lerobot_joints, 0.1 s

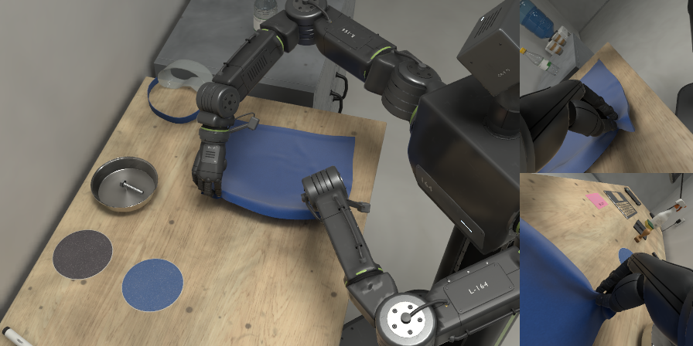R joints 104 85 -114 110 107 -48 -33, 450 -342 64, 0 0 -100, 65 76 0, 0, tips 11 31 105, 18 43 106, 2 43 106, -10 38 103, -24 40 92. L joints 77 -1 -87 103 96 -63 -32, 263 -182 64, 0 0 -100, 65 76 0, 0, tips 12 -33 105, 20 -43 106, 4 -44 106, -11 -38 103, -24 -40 91. Torso joints 727. Camera 818 493 1175, -32 -57 -76, -87 49 0
{"right_j1.pos": 104.5, "right_j2.pos": 85.4, "right_j3.pos": -113.5, "right_j4.pos": 110.2, "right_j5.pos": 107.5, "right_j6.pos": -48.4, "right_j7.pos": -33.4, "right_grip.pos": 0, "right_thumb_x.pos": 11.0, "right_thumb_y.pos": 31.0, "right_thumb_z.pos": 105.0, "right_index_x.pos": 17.5, "right_index_y.pos": 43.1, "right_index_z.pos": 105.8, "right_middle_x.pos": 2.0, "right_middle_y.pos": 43.0, "right_middle_z.pos": 105.7, "right_ring_x.pos": -10.3, "right_ring_y.pos": 38.2, "right_ring_z.pos": 102.5, "right_little_x.pos": -23.5, "right_little_y.pos": 39.6, "right_little_z.pos": 92.1, "left_j1.pos": 76.7, "left_j2.pos": -0.7, "left_j3.pos": -87.1, "left_j4.pos": 102.6, "left_j5.pos": 96.1, "left_j6.pos": -63.3, "left_j7.pos": -31.8, "left_grip.pos": 0, "left_thumb_x.pos": 11.9, "left_thumb_y.pos": -32.9, "left_thumb_z.pos": 105.1, "left_index_x.pos": 20.1, "left_index_y.pos": -43.1, "left_index_z.pos": 105.8, "left_middle_x.pos": 3.7, "left_middle_y.pos": -43.6, "left_middle_z.pos": 105.8, "left_ring_x.pos": -10.6, "left_ring_y.pos": -38.1, "left_ring_z.pos": 102.7, "left_little_x.pos": -23.6, "left_little_y.pos": -40.2, "left_little_z.pos": 91.3, "t1.pos": 727.3}

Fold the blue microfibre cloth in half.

{"right_j1.pos": 106.2, "right_j2.pos": 75.9, "right_j3.pos": -116.2, "right_j4.pos": 106.1, "right_j5.pos": 107.8, "right_j6.pos": -44.7, "right_j7.pos": -28.6, "right_grip.pos": 0, "right_thumb_x.pos": 15.0, "right_thumb_y.pos": 52.6, "right_thumb_z.pos": 96.2, "right_index_x.pos": 16.3, "right_index_y.pos": 29.0, "right_index_z.pos": 99.7, "right_middle_x.pos": 3.4, "right_middle_y.pos": 36.1, "right_middle_z.pos": 102.4, "right_ring_x.pos": -10.3, "right_ring_y.pos": 38.2, "right_ring_z.pos": 102.5, "right_little_x.pos": -23.4, "right_little_y.pos": 40.5, "right_little_z.pos": 92.1, "left_j1.pos": 76.8, "left_j2.pos": 5.6, "left_j3.pos": -84.7, "left_j4.pos": 102.2, "left_j5.pos": 100.1, "left_j6.pos": -66.6, "left_j7.pos": -38.8, "left_grip.pos": 0, "left_thumb_x.pos": 14.7, "left_thumb_y.pos": -54.1, "left_thumb_z.pos": 96.6, "left_index_x.pos": 16.8, "left_index_y.pos": -31.6, "left_index_z.pos": 100.9, "left_middle_x.pos": 4.0, "left_middle_y.pos": -38.1, "left_middle_z.pos": 102.9, "left_ring_x.pos": -10.5, "left_ring_y.pos": -38.3, "left_ring_z.pos": 102.5, "left_little_x.pos": -23.5, "left_little_y.pos": -40.1, "left_little_z.pos": 91.2, "t1.pos": 727.2}
